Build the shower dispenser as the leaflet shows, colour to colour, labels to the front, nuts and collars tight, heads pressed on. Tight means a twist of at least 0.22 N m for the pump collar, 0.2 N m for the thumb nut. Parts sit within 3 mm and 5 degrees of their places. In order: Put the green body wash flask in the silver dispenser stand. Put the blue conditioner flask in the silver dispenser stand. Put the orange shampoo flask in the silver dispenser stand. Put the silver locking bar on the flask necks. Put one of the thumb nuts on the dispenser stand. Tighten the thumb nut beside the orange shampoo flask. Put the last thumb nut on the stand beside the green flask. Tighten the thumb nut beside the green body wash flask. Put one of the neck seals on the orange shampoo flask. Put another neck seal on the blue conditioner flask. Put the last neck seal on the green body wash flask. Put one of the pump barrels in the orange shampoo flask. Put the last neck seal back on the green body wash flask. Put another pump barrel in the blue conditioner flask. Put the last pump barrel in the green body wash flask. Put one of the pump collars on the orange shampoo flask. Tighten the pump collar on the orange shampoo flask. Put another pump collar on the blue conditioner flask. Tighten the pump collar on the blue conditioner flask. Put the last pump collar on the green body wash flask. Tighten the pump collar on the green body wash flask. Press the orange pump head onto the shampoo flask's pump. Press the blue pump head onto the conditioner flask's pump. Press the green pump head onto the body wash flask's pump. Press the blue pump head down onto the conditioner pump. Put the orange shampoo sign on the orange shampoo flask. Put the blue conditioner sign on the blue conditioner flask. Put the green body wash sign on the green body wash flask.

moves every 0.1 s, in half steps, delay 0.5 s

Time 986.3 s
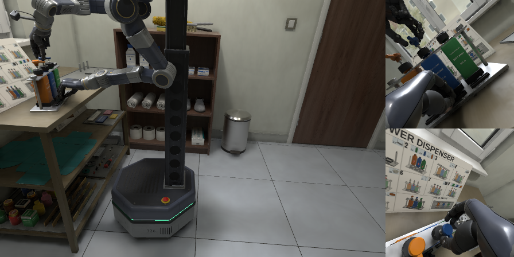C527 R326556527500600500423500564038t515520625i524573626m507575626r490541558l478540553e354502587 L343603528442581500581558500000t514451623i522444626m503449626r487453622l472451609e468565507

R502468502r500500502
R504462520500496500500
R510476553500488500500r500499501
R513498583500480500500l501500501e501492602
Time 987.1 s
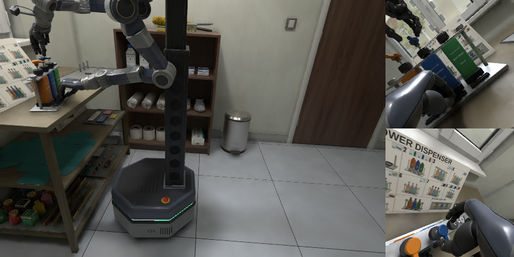C527 R327550531500600500422500562044t515517625i523576626m507576625r490541565l478539559e353499594 L343603528442581501581558500000t514451623i522444626m503449626r487453622l472451609e468565507

R521532602500464500500e575506635
R521532604502464500500e592504629
R521530604502466498500e612502623
R521532604500466498500e630498611
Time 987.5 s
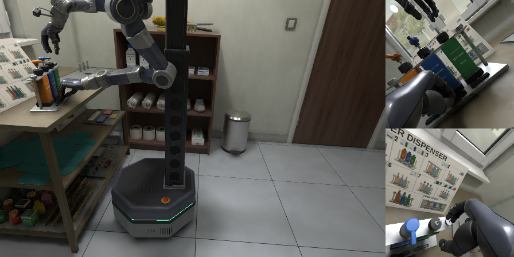C527 R331554553499600500410499543044t515517625i523576626m507576625r490540566l479539560e359500623 L343603528442581500581558500000t514451623i522444626m503449626r487453622l472451609e468565507

R519532605500466500500e647496599
R517530605500464500500e648484573
R517528603500464500500e642466551
R516528599500466500500e618450528
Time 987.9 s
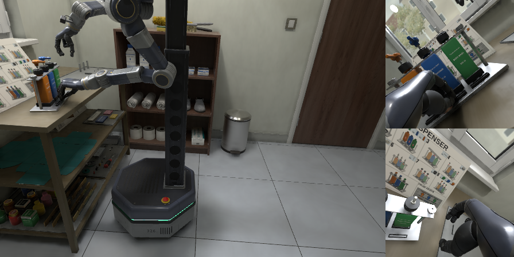C527 R335561576500600500401500516044t515517625i523576626m507576625r490540566l479539560e379501651 L343603528442581500581558500000t514451623i522444626m503449626r487453622l472451609e468565507

R518530595500466500500e589442509
R515528587500468500500e556434496
R510522575500474500500e531450493
R507518564500478502500e538500502
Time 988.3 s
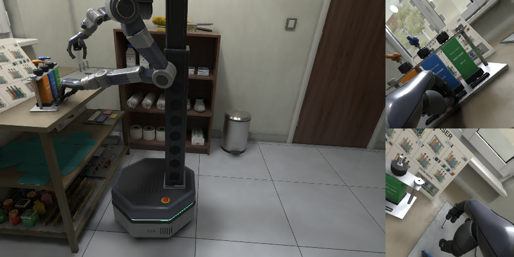C527 R340568599500600500401501489044t515517625i523576626m507576625r490540566l479539560e410497668 L343603528442581500581558500000t514451623i522444626m503449626r487453622l472451609e468565507

R508518559500478502500e560564512
R514522573500472500500e575610510
R515528589500466500500
R518530595500464500500
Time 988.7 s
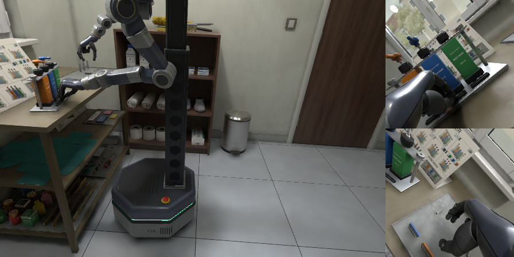C527 R344574620501600500406501466044t515517625i523576626m507576625r490540566l479539560e424484668 L343603528442581500581558500000t514451623i522444626m503449626r487453622l472451609e468565507

R518530595502464500500
R515528587502462500500e488542497
R512524577502462500500 Le493506495
R508518559502468500500e474530497
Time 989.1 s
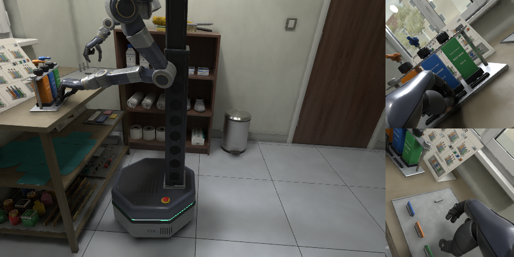C527 R346579636500600500414500449044t515517625i523576626m507576625r490540566l479539560e438503670 L343603528442581500581558500000t514451623i522444626m503448626r487453622l472451609e468565507

R506512540500476500500
R504506520502486500500
R501502506502494500500
hold
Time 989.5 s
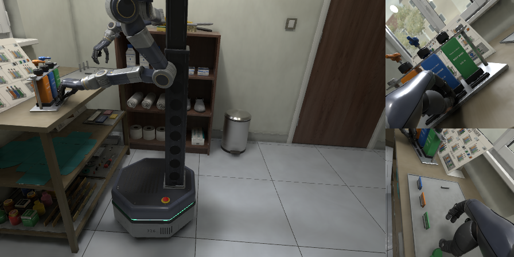C527 R350586656500600499431499427044t515517625i523576626m507576625r490540566l479539560e438514669 L343603528442581500581558500000t514451623i522444626m503448626r487453622l472451609e468565507

hold
R498498498
hold
hold
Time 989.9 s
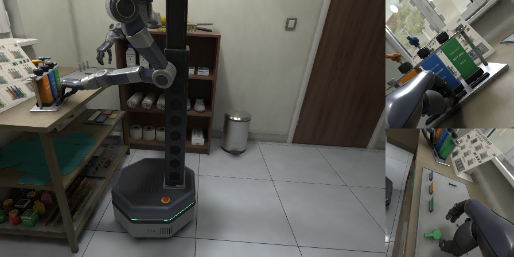C527 R351588664499600500443499418044t515517625i523576626m507576625r490540566l479539560e434518668 L343603528442581500581558500000t514451623i522444626m503449626r487453622l472451609e468565506

R498498498
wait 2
R500508498
R500516500
R500518500500502498500
R500518498
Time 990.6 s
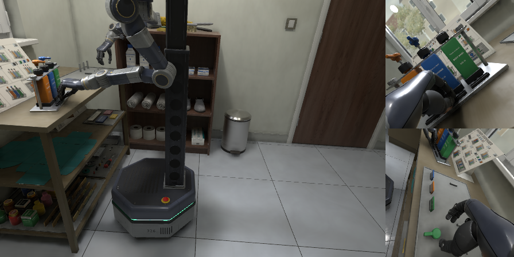C527 R351588664499600500443499418044t515517625i523576626m507576625r490540566l479539560e434518668 L343603528442581500581558500000t514451623i522444626m503449626r487453622l472451609e468565506

R498518498
R498520500
R500520500502502500500
R500518498
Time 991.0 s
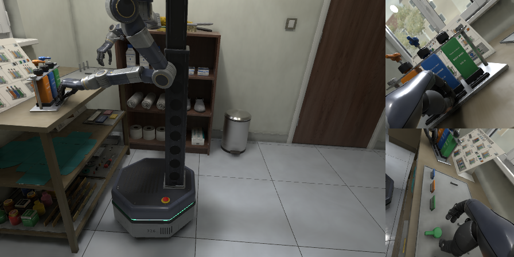C527 R351590665500600500443500418044t515517625i523576626m507576625r490540566l479539560e434519668 L343603528442581500581558500000t514451623i522444626m503449626r487453622l472451609e468565506

R500518498
R498518498e496506498
R498518496e494506499
R500518496e496508498
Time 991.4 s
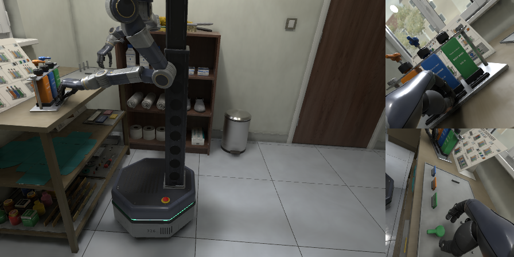C527 R351595665500600500442500418044t515517625i523576626m507576625r490540566l479539560e433522667 L343603528442581500581558500000t514451623i522444626m503449626r487453622l472451609e468565506

R500520498e496510496
R498518500
R498510498
hold
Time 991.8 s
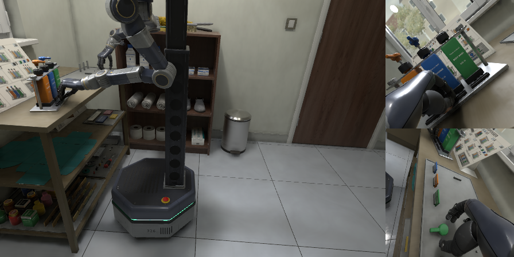C527 R351599665500600500442500419044t515517625i523576626m507576625r490540566l479539560e432524667 L343603528442581500581558500000t514451623i522444626m503449626r487453622l472451609e468565506

hold
hold
Rt500509500i500491500m500492500
Rt500513500i500488500m500488500
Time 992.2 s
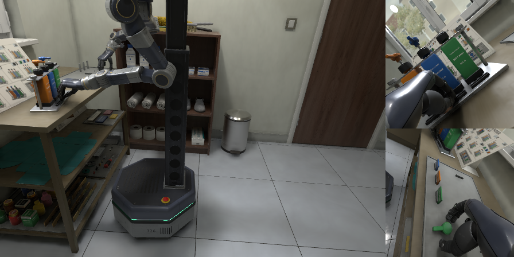C527 R351603665500600500442500419044t515517625i523576626m507576625r490540566l479539560e431526666 L343603528442581500581558500000t514451623i522444626m503449626r487453622l472451609e468565506

Ri500489500m500488500
Rt501508498i500495499m499496499l500500499
Rt502518494i499491497m499494497r500500497l500500497
Rt503524491i498488496m499491496
Rt502523492i498487496m500490496r500500497
Rt503524491i498485495m500489496r500500497l501501498
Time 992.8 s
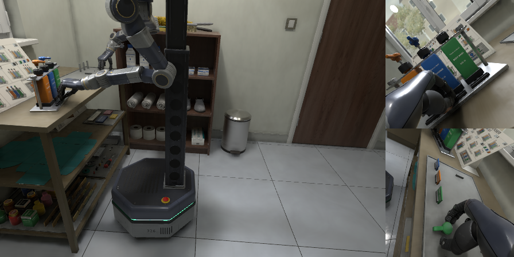C527 R351603665500600500442500419026t515526625i523567626m507568625r490540566l479539560e431526666 L343603528442581500581558500000t514451623i522444626m503449626r487453622l472451609e468565506

Rl501501498
Rr500500497l501501498
Rt503522492i498486495m499490496r500500497l500500498
R500488496t502521492m500491496l500500498
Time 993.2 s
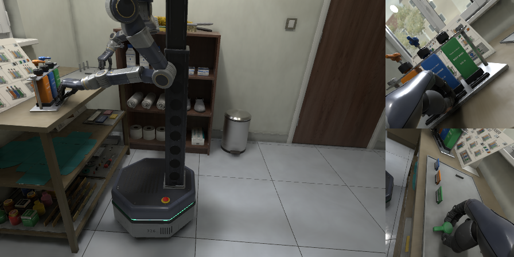C527 R351603665500600500442500419020t515530624i524566625m506565624r490540563l479539557e431526666 L343603528442581500581558500000t514451623i522444626m503449626r487453622l472451609e468565506

R499468494t502520493i498487496r500501497l500500498
R494452479500498500500t502519493i498488496m500492497l500500498
R487446451l500501498e507468509
R482448425500496500500r499501499e505470508
